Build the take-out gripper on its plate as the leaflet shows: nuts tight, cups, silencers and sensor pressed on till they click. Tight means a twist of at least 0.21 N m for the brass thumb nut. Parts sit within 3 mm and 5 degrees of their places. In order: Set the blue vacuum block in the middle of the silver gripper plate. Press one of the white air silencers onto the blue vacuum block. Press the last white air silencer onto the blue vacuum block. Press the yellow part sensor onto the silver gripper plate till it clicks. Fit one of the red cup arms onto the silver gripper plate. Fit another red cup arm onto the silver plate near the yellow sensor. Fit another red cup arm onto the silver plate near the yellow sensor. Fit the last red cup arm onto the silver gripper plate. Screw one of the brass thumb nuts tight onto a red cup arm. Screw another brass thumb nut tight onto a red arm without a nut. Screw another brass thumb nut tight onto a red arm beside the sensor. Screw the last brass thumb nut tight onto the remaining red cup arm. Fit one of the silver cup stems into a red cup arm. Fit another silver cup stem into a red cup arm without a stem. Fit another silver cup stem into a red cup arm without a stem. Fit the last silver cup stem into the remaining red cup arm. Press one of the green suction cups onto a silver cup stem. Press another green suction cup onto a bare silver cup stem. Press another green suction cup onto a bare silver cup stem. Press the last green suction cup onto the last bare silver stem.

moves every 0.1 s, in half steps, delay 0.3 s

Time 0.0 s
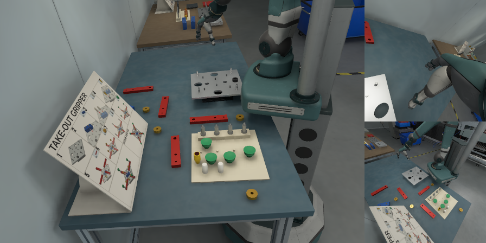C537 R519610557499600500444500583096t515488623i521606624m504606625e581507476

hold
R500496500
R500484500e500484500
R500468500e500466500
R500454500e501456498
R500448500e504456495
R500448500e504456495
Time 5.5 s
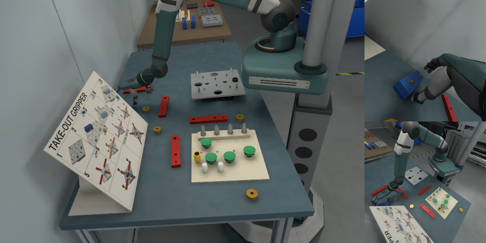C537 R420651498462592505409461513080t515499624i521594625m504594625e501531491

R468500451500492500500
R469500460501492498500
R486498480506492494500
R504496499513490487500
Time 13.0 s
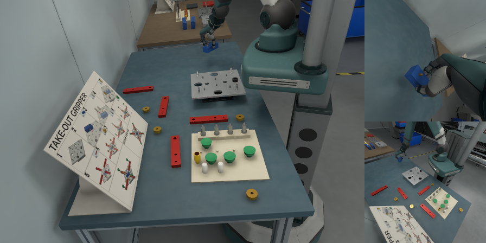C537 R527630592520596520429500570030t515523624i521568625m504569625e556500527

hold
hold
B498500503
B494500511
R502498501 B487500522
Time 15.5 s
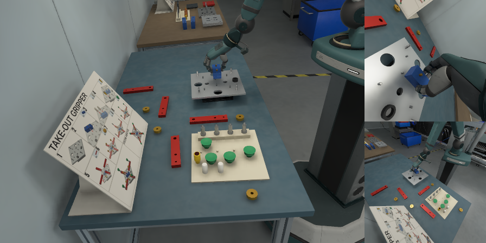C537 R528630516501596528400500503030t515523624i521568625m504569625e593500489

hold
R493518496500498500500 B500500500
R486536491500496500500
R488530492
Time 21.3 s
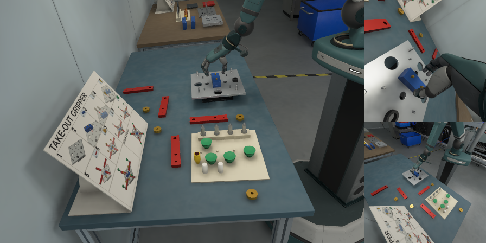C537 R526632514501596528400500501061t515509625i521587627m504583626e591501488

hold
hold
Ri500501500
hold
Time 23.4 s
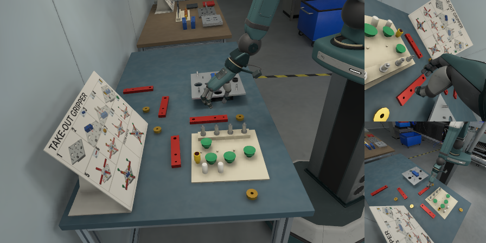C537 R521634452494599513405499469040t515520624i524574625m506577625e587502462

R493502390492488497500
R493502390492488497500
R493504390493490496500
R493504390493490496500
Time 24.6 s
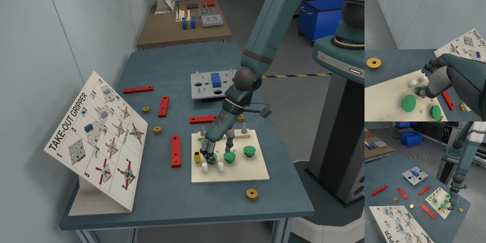C537 R516641393500600501414500450044t515517624i524576625m507576626e582516435

hold
hold
hold
R502516501t500505500i500491500m500494499
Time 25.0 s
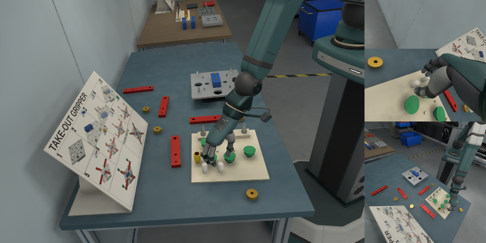C537 R517643392500600500414500449044t515517624i524576625m507576626e582517434

R504534501
R502538501i500496500m500494499
R500530500t500504500i500497500m500495500
R502518501
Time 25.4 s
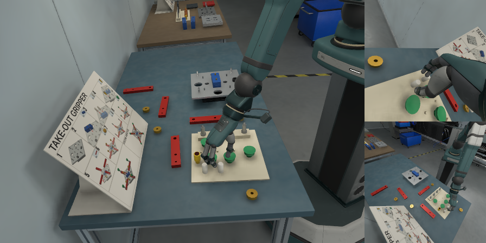C537 R517645392500600500414500449038t515519624i524572625m507573625e581518434

Rt500503500
Rt500503500
Rt500504500i500498500m500498500
Ri500496500m500495500
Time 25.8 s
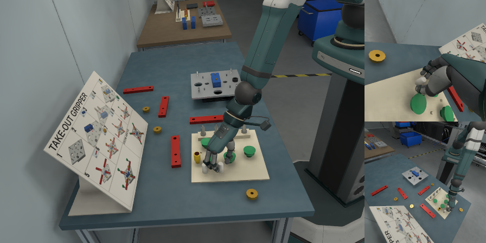C537 R517651392500600500414500449028t516524624i524567625m506568625e579522433

Rt500504500i500496500
Rt499504500i500496500m500495500
Ri500496500m500495500
Rt500503500i500496500m500495500
Rt500504500i500496500m500495500
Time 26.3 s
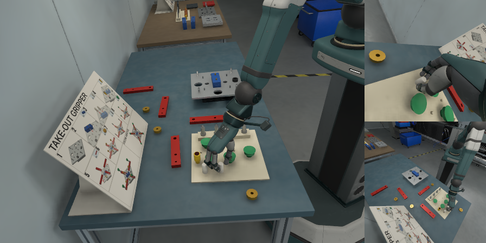C537 R517651392500600500414500449020t516528624i524564625m506563625e579522433

Rt500499500i500495500m500501500
Ri500495500m500501500
Rt500506498i499498499m500496498
Rt501515496i499497498m499492497
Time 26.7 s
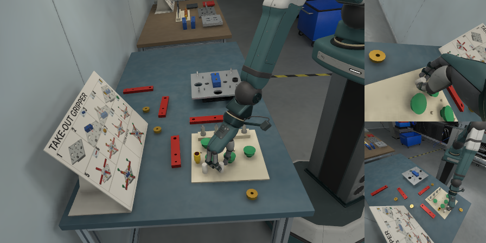C537 R517651392500600500414500449013t515531624i524559625m507559626e579522433

Rt501513497m499494498
Rt501513497i499496499m499494498
Rt501513496i498494498m500492497
Rt501514495i498492497m500491496
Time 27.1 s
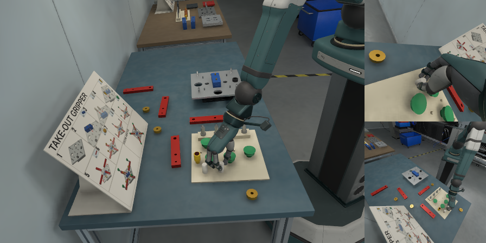C537 R517651392500600500414500449011t515532624i524557625m506558625e579522433

Rt501514496
R500494500i499493497
R499466502
R499438508500502500500
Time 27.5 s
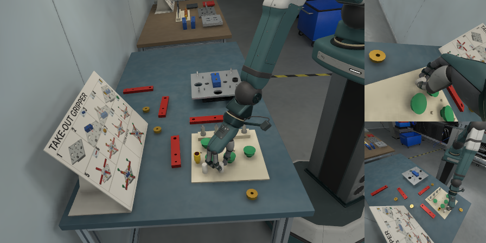C537 R517651392500600500414500449010t515533624i523558625m506558626e579522433

R502428537500506500500
R507436568500512500500
R508452594500516500500t501515495
R509466604502516501500t501517494i498492497m500490495
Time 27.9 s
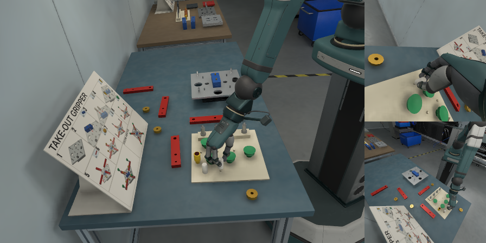C537 R517644393500600500414500450010t515533624i524557625m506558626e581517434

R508474608502518501500t502520493i498491497m499489495
R509478611503520499500t502520492m499488494
R507482615503520499500
R507484615502522501500i498490496
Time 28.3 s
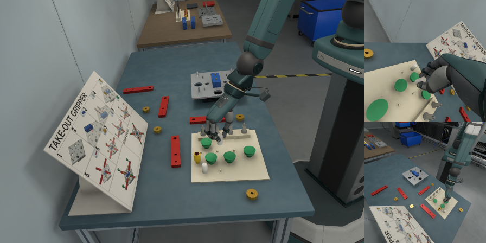C537 R519633410499600500409499459009t515533624i524557625m506558626e587507445

R507486615502522501500
R507490616502522501500
R508492619502524501500
R508494619502524501500
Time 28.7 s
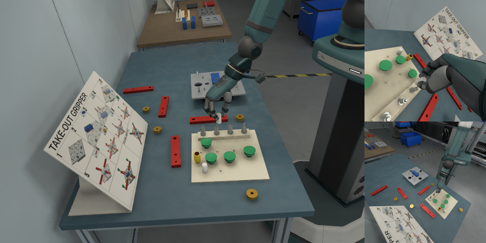C537 R520629432499600501404499472009t516534624i524558625m506558625e590501455

R509492617503524499500
R509490617503526499500
R508490619502526501500
R508488619502526501500t501519493
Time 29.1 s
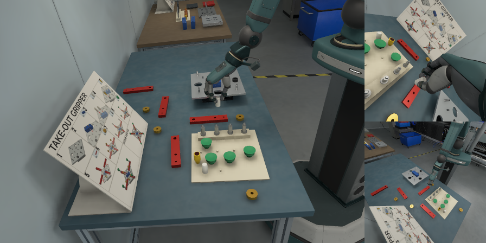C537 R522627455499600502401499489009t516534624i524558625m506558625e593497465

R508488619502526501500
R511486618503524499500
R511484618503524499500
R510488613502524501500
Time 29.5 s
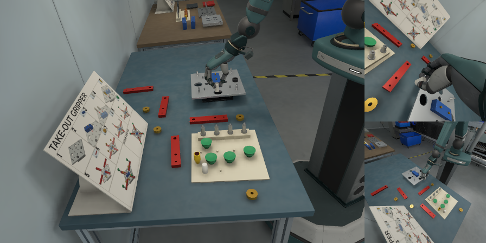C537 R524625478499600503400499507009t515534624i524558625m506558625e596496474

R508510589502518501500
R505530561502510501500
R502526532
R502510513502502501500t499513496i499493498m500491496
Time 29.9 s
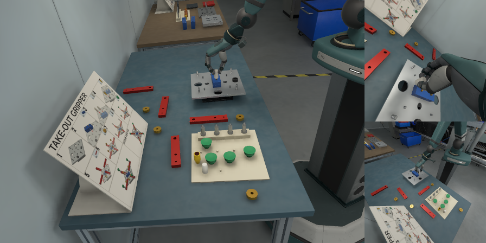C537 R526622501500600503403499525009t515534624i524557625m506558625e599495482

hold
hold
R499502502i498494498
hold
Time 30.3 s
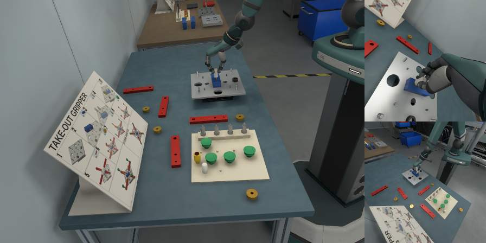C537 R526626508500600505405498530009t515534624i524558625m506558625e596498486

hold
Rt501515495
Rt501516495
hold
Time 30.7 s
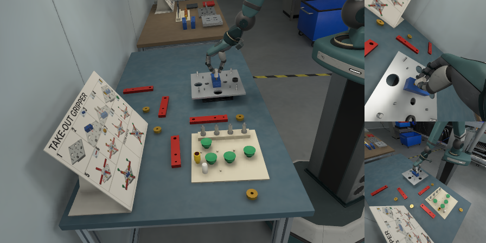C537 R526627509500600505405498530010t514533624i523557625m506558625e596498486

Rm499490495
R500504500i499493497
R502508501
R501510503
R500512500
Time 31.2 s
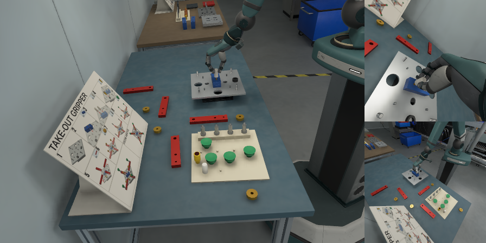C537 R526627509500600505405498530009t514533624i523557625m506558625e596498486

R500512500
R500512500
R500510500
R500510500
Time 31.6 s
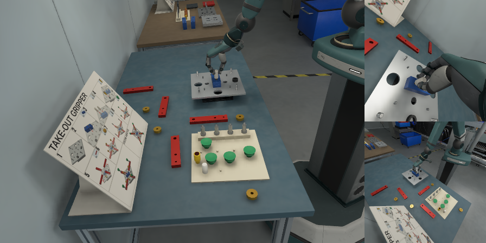C537 R526629509500600505405498530009t514533624i524557625m506558625e594499487

hold
R500506500t502518494m500490495
Rt502520493i498492497m500489494
Rm500488494
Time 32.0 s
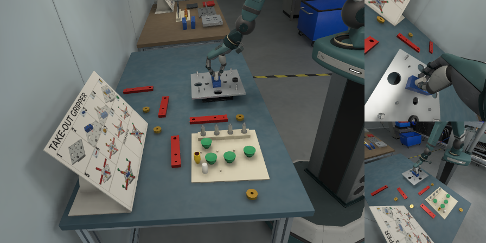C537 R526631509499600505405498530009t514533624i524557625m506558625e593500487

Rt503524491i498490496m499487493
R500510500t503528488i497487495m499484492
R500512500t504529488
R502514501t504529487
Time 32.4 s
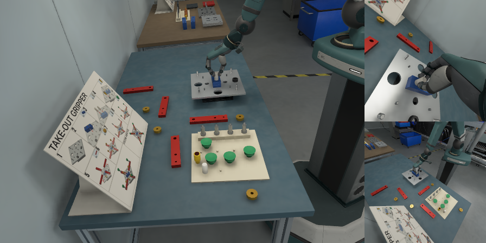C537 R526631509499600505405498530009t514533624i524557625m507558625e592500487

R503516499m496483491
hold
R501516498
hold
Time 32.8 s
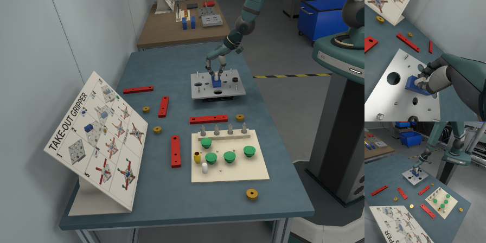C537 R526631509499600505405498530009t514533624i523556625m510558625e592500487

R502518501t505530487i498487494m497484492
hold
hold
hold
R500510500t502515495i498494498m499492497
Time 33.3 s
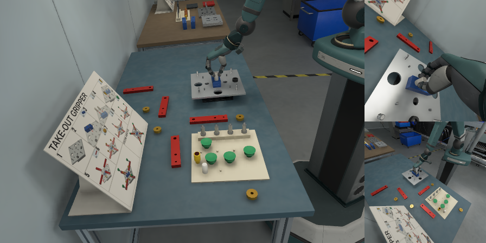C537 R526631509499600505405497530009t514534623i523556625m508558625e592501488

R500506500t499500500i499500500m500499500
R500504500t500498500i500502500m500502500
Rt500496500i500504500m500504500
Rt501493500i500509500m500509500
Rt501493500i500510500m500509499
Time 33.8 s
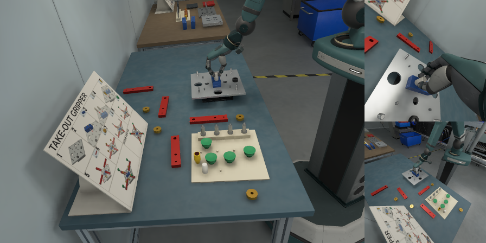C537 R526631509499600505405498530010t514533624i524557625m507558625e592500487

Rt501497501i500507501m500505500
Ri500502501
R499496496t500494500i500507500m499506500
R498474482498498499500t500492500i500508500m499508500
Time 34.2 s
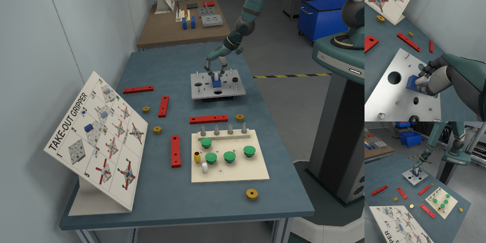C537 R526632509500600505405498530024t514526624i524565625m507567625e592501488

R493452464497496501500
R488464435495490502500
R482492409493486502500
R477510395493486502500
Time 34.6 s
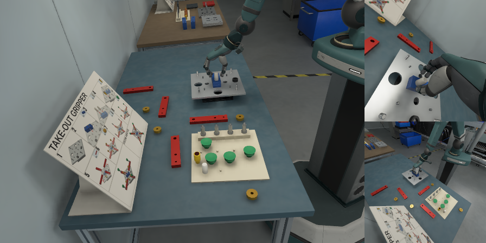C537 R526630508500600504404498529037t515521624i524573625m506573625e593499486

R477512393491484501500
R479512389491484501500
R479512389491484501500
R477510389491486501500
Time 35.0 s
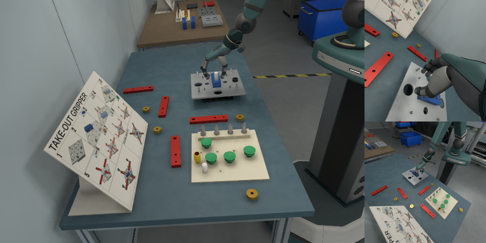C537 R523626491498600501402498521043t515518624i524576625m506576625e595497479

R477510389491486501500
R479510389491486501500
R479510389491486501500
R479512389491486501500
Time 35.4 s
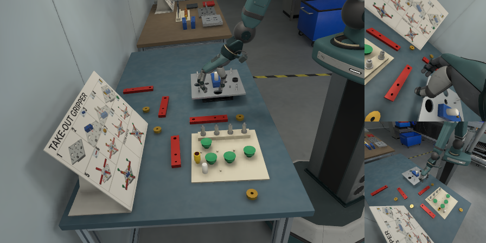C537 R519628469498600495401498511043t515518624i524576625m506576625e591499471

R479512389492488499500
R479510389492488499500
R480510392492490499500
R480510392492490499500
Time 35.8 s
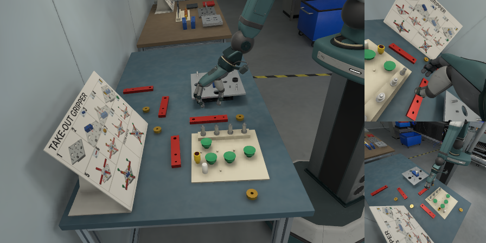C537 R514630447498599489400498501043t515518624i524576625m506576625e587502462

R480510392492490499500
R479510389492492499500
R480510392492492499500
R480512392492494499500
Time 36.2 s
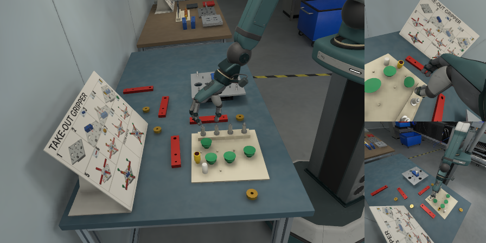C537 R510633425501599484400500493043t515518624i524576625m506576625e583507452

R482516399492494497500
R488536428494496498500
R493552464
R498540489
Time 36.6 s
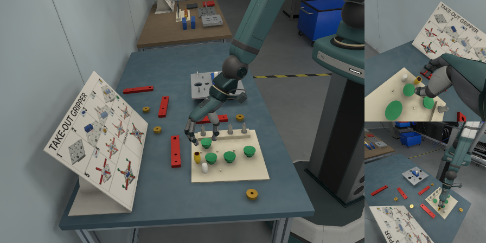C537 R505635403503598478401500487043t515518624i524576625m506576625e580514442

R501516496
hold
R502500501
hold
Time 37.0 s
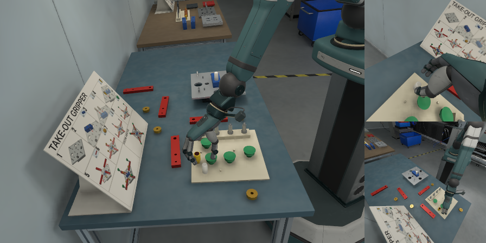C537 R504643393505597476401501485043t515518624i524576625m506576625e577522437

hold
hold
R501516503499500502500t500506500i500495500m500495500
R503534503
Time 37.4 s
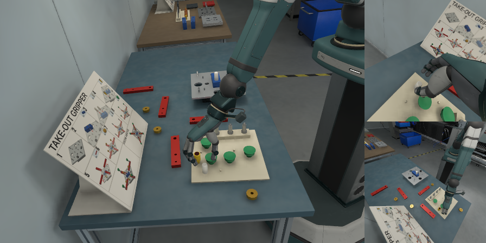C537 R504643392504597476401501485043t515518624i524576625m506576625e577522437

R503538503i500495500m500495500
R502530501t500504500i500495500m500495500
R502518501t501500500i500499500m501500500
Rt501506499i499497499m500498499
